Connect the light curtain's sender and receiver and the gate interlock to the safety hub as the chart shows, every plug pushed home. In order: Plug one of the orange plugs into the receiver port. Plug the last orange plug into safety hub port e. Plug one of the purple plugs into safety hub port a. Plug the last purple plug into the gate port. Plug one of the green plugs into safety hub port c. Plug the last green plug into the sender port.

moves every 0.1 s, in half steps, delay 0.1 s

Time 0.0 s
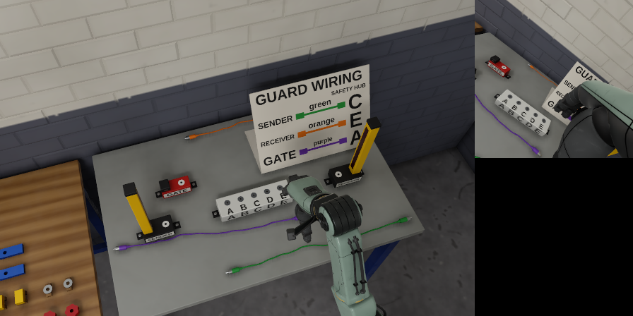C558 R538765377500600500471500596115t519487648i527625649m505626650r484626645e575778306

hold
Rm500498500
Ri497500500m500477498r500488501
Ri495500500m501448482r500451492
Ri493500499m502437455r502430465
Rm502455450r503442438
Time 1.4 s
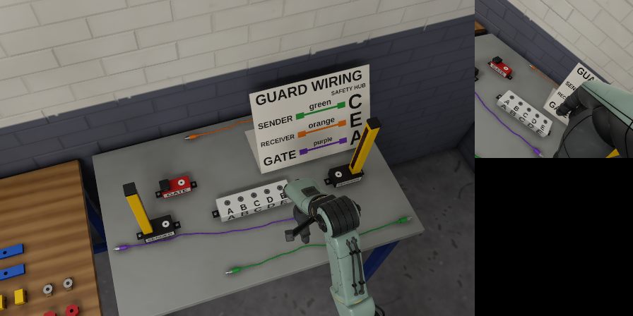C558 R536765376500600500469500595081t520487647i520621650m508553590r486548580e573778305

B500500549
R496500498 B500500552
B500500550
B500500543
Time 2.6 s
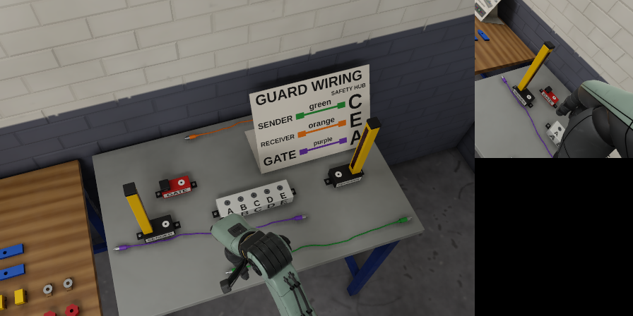C558 R492765352500600500444500583081t520487647i520621650m508553589r486548580e547778295

B543501533
B549502537
R499500498 B554502541
B557502542
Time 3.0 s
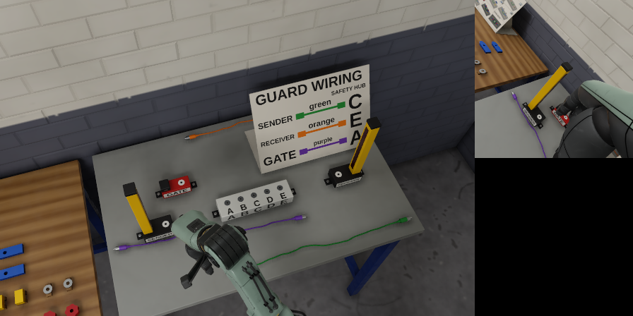C558 R467765354500600500436500577081t520487647i520621650m508553589r486548580e528778303

B559502545
B561503547
B560503547
B559503545
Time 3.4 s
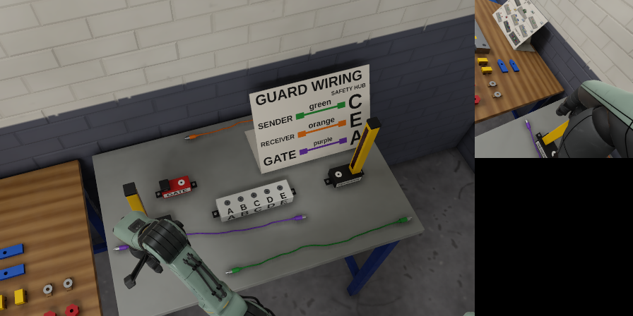C558 R434765353500600500426500567081t520487647i520621650m508553589r486548580e502778311

B558502543
B555502540
B551502539
B545502535
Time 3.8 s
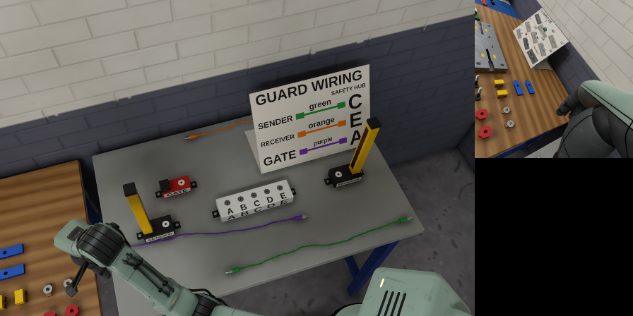C558 R401765348500600500417500556081t520487647i520621650m508553589r486548580e475778315

B539502529
B533501524
B526501518
R505498504 B517501513
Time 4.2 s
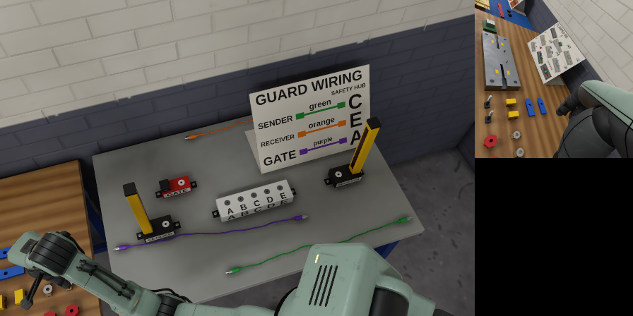C558 R379765341500600500412500548081t520487647i520621650m508553589r486548580e455778315

B509501507
hold
hold
hold
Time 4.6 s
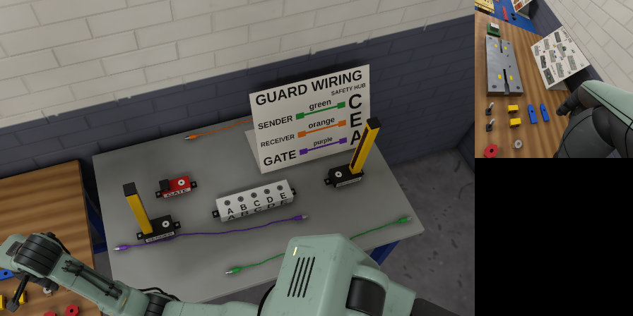C558 R374765339500600500411500546081t520487647i520621650m508553589r487548580e450778316

hold
hold
hold
hold
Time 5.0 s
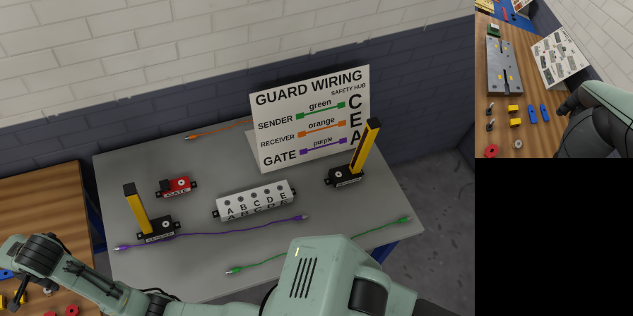C558 R374765339500600500411500546081t520487647i520621650m508553589r486548580e451778316

hold
hold
hold
R504502521500504500500t500503501i500498500
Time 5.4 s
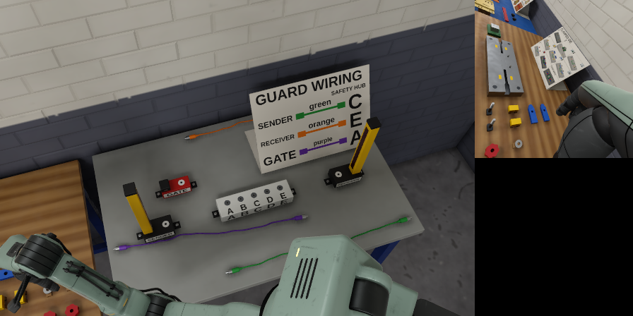C558 R374765339500600500411500545081t520487647i520621650m508553589r487548580e451778316

R511502543499510503500t500506501i500494500
R514504562500514504500t500509501i500492500
R516506577500516504500t500510500i500493499
R520508591500520507500t500510500i500493499
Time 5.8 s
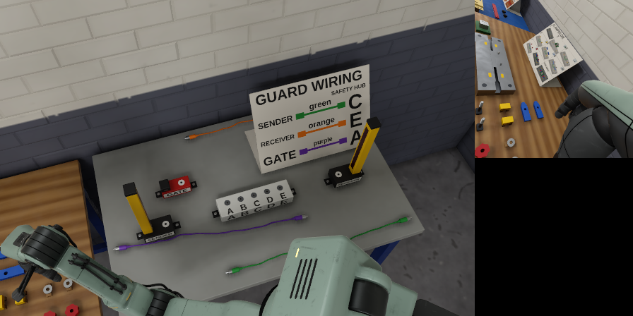C558 R376766347498600500414499551070t520493649i520613651m508553589r486548580e452779319

R523508604501524509500t500510500i500491500
R526510612501526509500t500511500i500490495
R531512616501526509500t500510497i500490490
R535516615502526511500t500510490i501491485
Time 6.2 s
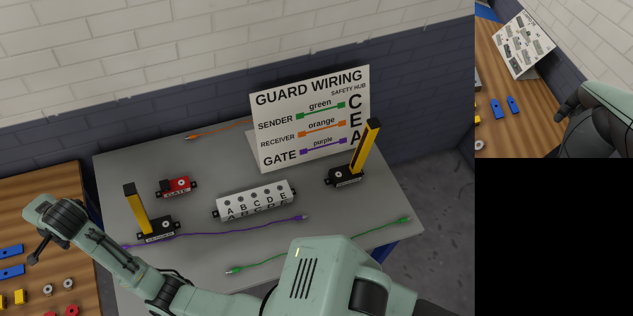C558 R381768370493600500425494565051t520507649i520601649m508553589r487548580e458780329

R540520615501528513500t501510483i502492485
R543524612501528513500t502508484i502491491
R546526610503526512500t502508490i502491497
R551530607503526512500i501496500
